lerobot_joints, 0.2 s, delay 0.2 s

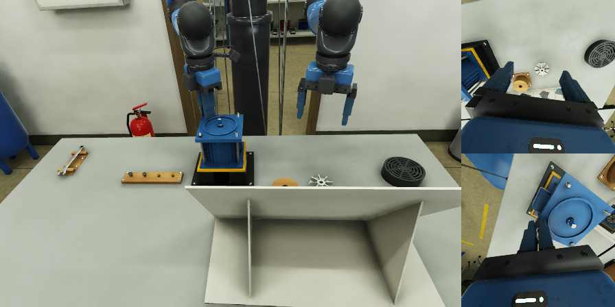R joints -16 0 105 0 -105 68, 418 -117 164, 0 1 -100, 79 61 0, 10. L joints -7 5 101 0 -105 -13, 460 171 169, 0 0 -100, 34 94 0, 94. Torso joints 840. Camera 1042 -4 525, -78 -7 -63, -5 100 -6
{"right_j1.pos": -16.0, "right_j2.pos": -0.4, "right_j3.pos": 105.4, "right_j4.pos": 0.3, "right_j5.pos": -104.7, "right_j6.pos": 68.4, "right_grip.pos": 10, "left_j1.pos": -6.7, "left_j2.pos": 4.6, "left_j3.pos": 100.5, "left_j4.pos": 0.1, "left_j5.pos": -105.1, "left_j6.pos": -13.0, "left_grip.pos": 100, "t1.pos": 840.1}

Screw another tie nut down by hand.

{"right_j1.pos": -16.2, "right_j2.pos": -0.6, "right_j3.pos": 105.5, "right_j4.pos": -0.1, "right_j5.pos": -104.7, "right_j6.pos": 68.7, "right_grip.pos": 26, "left_j1.pos": -6.7, "left_j2.pos": 4.5, "left_j3.pos": 100.6, "left_j4.pos": 0.0, "left_j5.pos": -105.1, "left_j6.pos": -13.0, "left_grip.pos": 100, "t1.pos": 840.1}
